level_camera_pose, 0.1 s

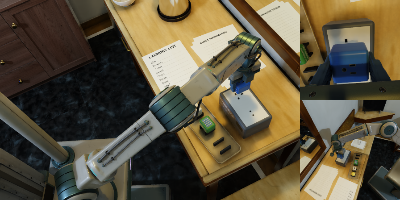R 173 984 624, 0 100 0, 92 0 40, 54. Camera 1152, -15 85 51, 99 17 0
R543746406500600500592500540054

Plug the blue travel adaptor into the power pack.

R543750406501600500592499540043
